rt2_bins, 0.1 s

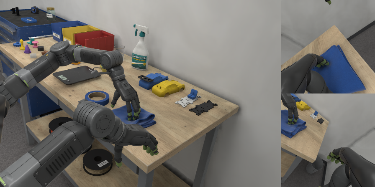R 636 -86 105, 11 9 -99, 78 61 14, 80, tips 15 -1 124, 21 94 126, 4 94 125, -13 95 121, -28 96 107. L 576 250 32, -6 6 -100, -77 63 8, 96, tips 15 12 123, 21 -96 126, 4 -106 125, -13 -107 122, -28 -103 103. Camera 632 -619 595, 1 88 -47, 100 3 8

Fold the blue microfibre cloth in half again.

0 128 128 128 128 128 128 44 128 128 128 128 128 128 128 128 128 128 128 128 128 128 128 128 127 131 128 128 128 24 128 124 128 128 131 128 128 133 128 128 132 128 128 132 130
